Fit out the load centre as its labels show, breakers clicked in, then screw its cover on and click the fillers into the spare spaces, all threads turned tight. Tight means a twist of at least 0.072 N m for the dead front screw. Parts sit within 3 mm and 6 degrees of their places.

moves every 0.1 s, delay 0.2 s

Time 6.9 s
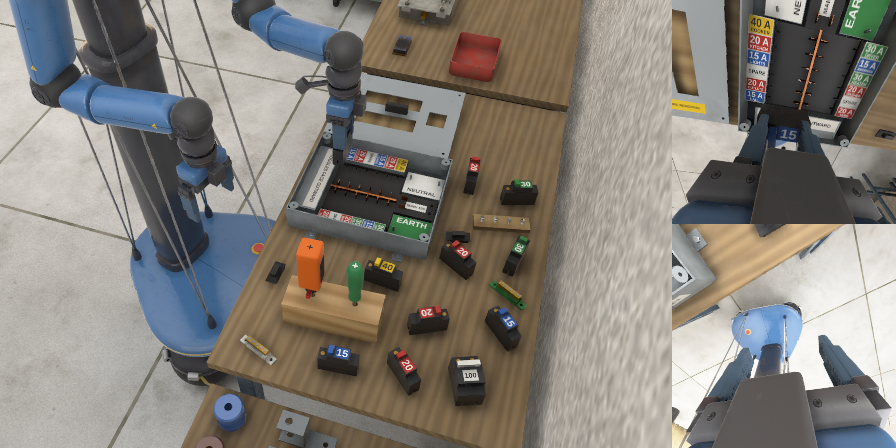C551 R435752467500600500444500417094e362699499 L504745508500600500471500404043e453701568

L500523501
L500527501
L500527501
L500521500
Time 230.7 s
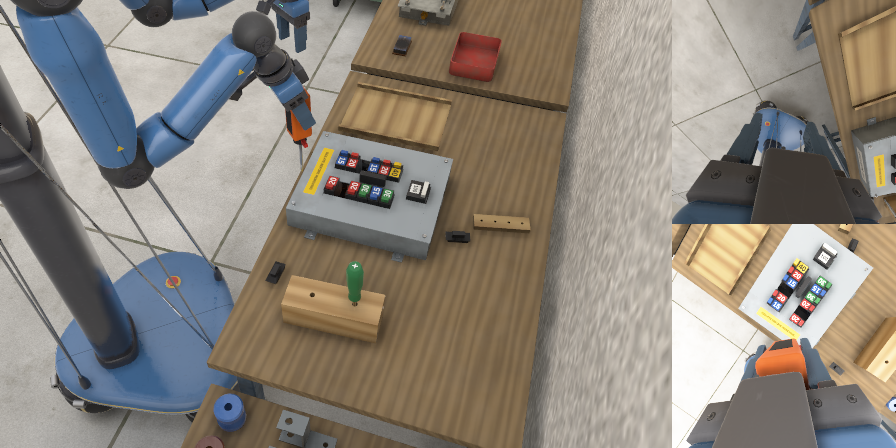C551 R482715487532593516544500410046e404702446 L472740591500600500563500422060e399693561

R493506479500504499500
R496506488
R498503494
hold
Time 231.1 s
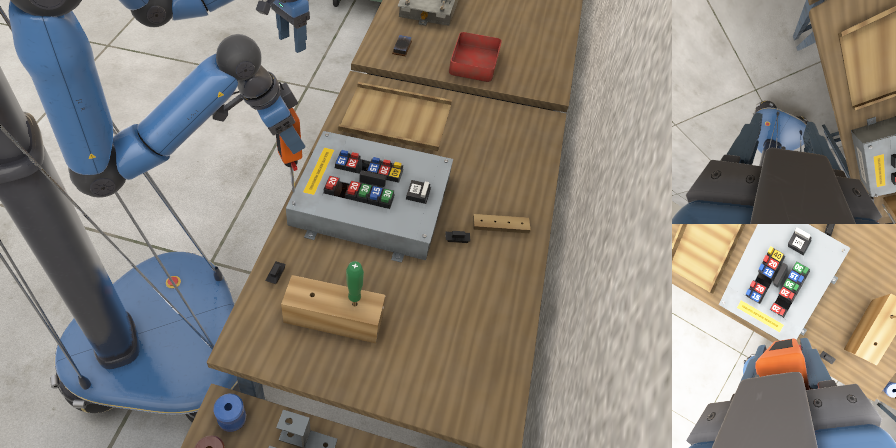C551 R479718477534593514539500408046e395702443 L472740591500600500563500422060e399693561

hold
hold
hold
R500502500
R500505499500501501500
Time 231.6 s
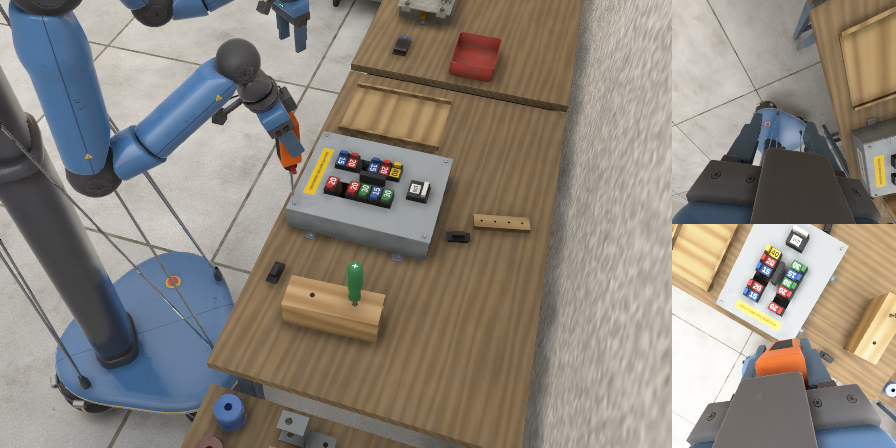C551 R479718476534593514539500408046e394702442 L472740591500600500563500422060e399693561

R499507499
R499508500500500500500
R500508500
R499507499
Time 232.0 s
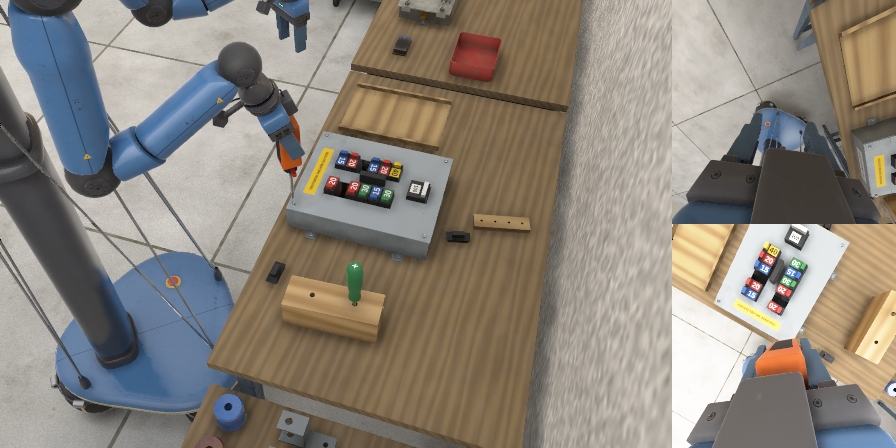C551 R479721476533593513538500407046e393702442 L472740591500600500563500422060e399693561

R499506499
R500505500
R500506500
R500507500
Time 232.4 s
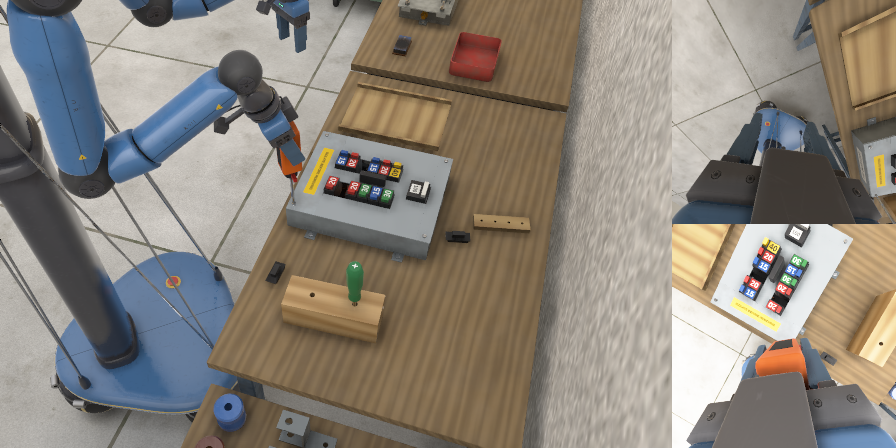C551 R479724476533593514538500408046e392701441 L472740591500600500563500422060e399693561

R500508499
hold
hold
hold
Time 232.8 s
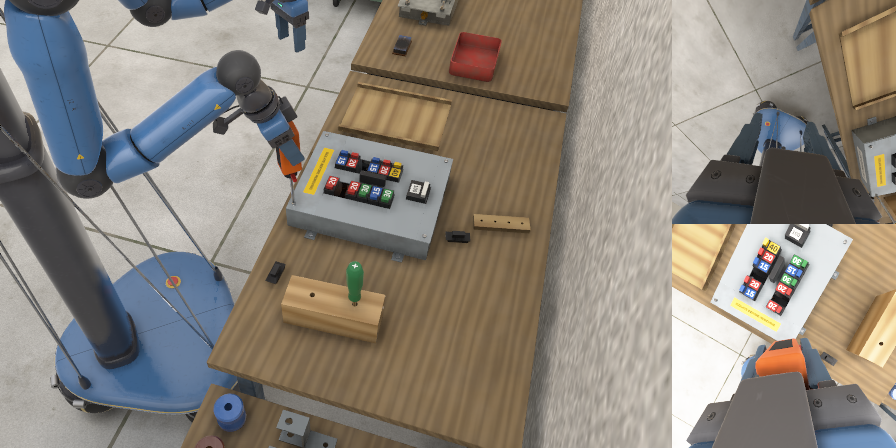C551 R479724476534593514538500408046e391701441 L471740591500600500563500422060e399693561

hold
hold
hold
hold
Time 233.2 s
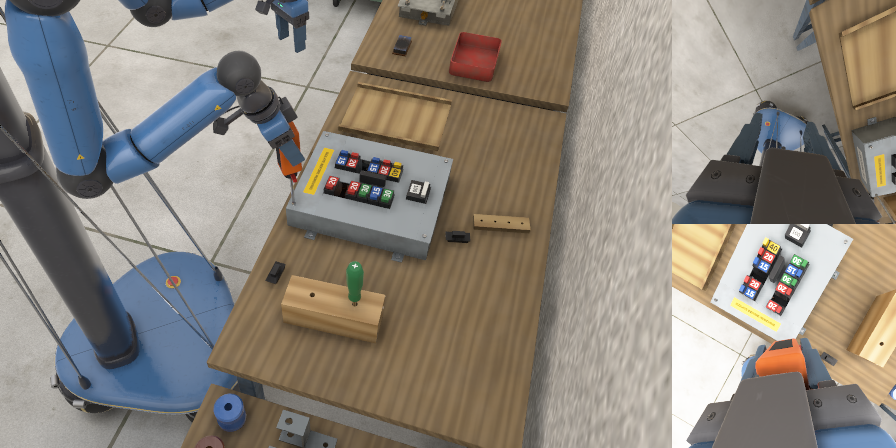C551 R479724476534593514538500408046e391701441 L472740591500600500563500422060e399693561

hold
hold
hold
hold
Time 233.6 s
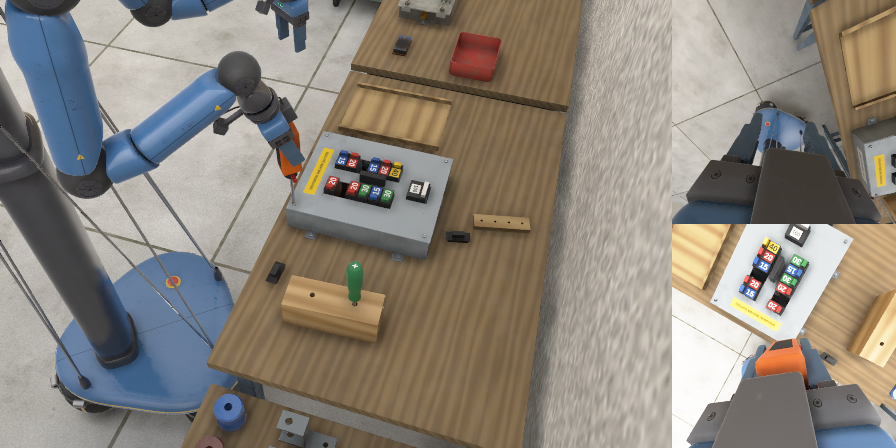C551 R479724476534593514538500408046e391701441 L472740591500600500563500422060e399693561

R500507499
hold
hold
hold
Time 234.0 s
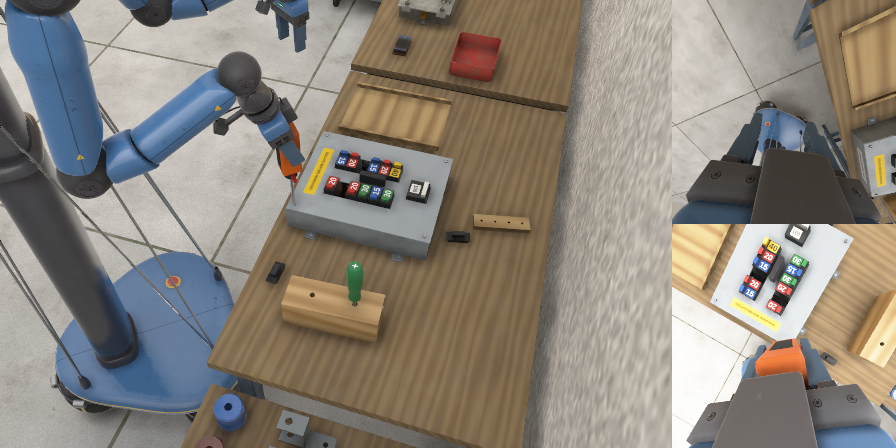C551 R479724476534593514538500408046e391701441 L472740591500600500563500422060e399693561

R501507499
hold
hold
hold
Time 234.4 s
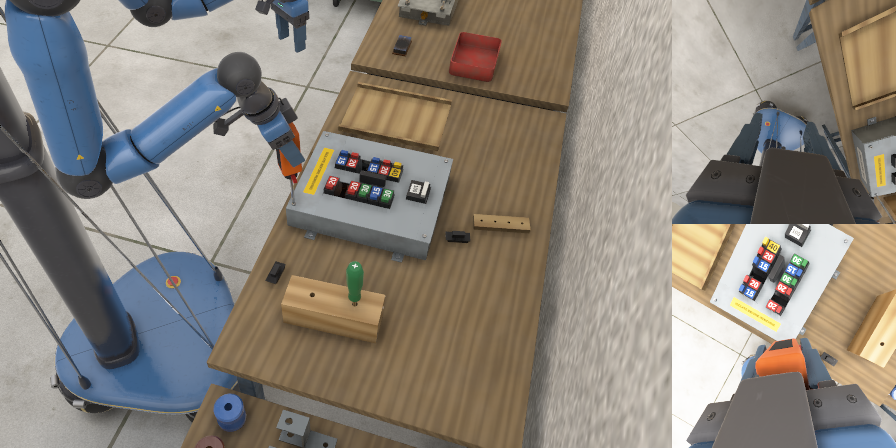C551 R479725476534593514538500408046e391701441 L472740591500600500563500422060e399693561

R500506499
hold
R500507499
hold
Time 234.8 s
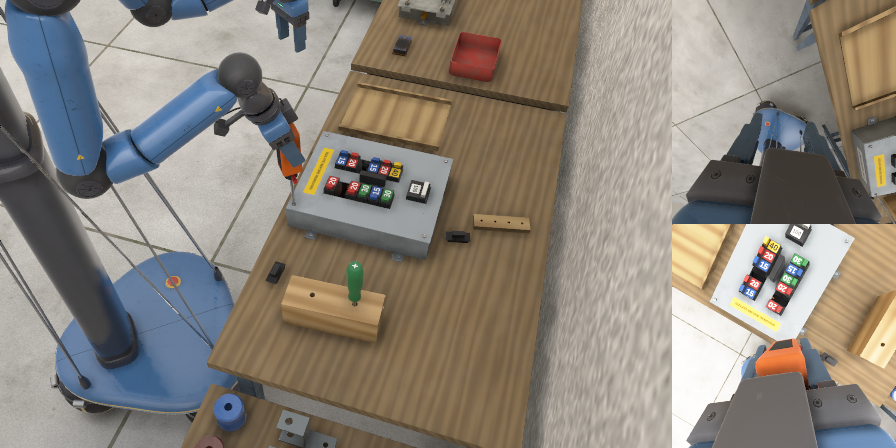C551 R479725476534593514539500408046e391701441 L472740591500600500563500422060e399693561

hold
hold
hold
hold
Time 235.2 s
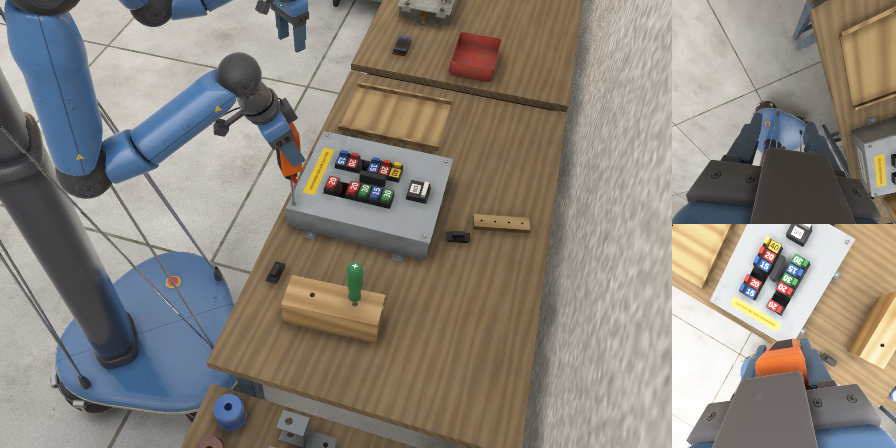C551 R479725477534593514540500408046e391701441 L472740591500600500563500422060e399693561

R500508498
hold
hold
hold
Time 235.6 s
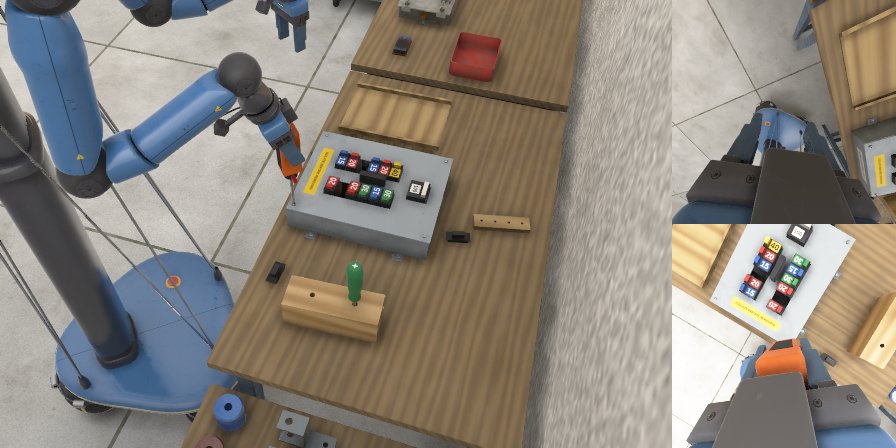C551 R479725477534593514539500408046e391701441 L472740591500600500563500422060e399693561

R500504499499500501500
R500500499499499501500
R500498499499497501500
R500495499499496501500
R499491499
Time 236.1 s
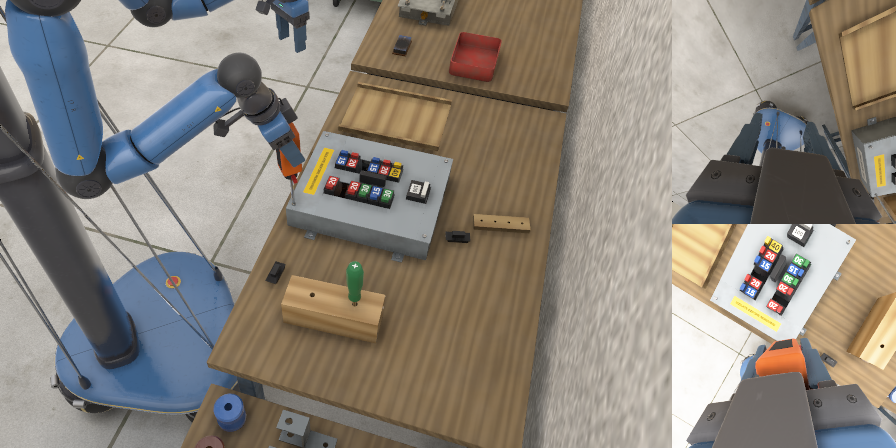C551 R479725477533593515541500409046e391701441 L472740591500600500563500422060e399693561

R499489500499499500500
R499485500
R500481498
R503480489500504500500
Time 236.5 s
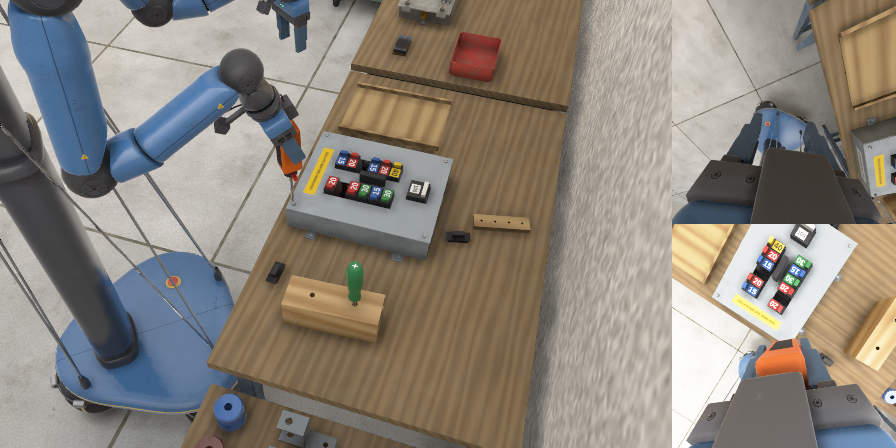C551 R479721476532594515544499410046e394702442 L472740591500600500563500422060e399693561

R505480476500508500500
R507487462500511501500
R509495452500514501500
R510501448499516500500
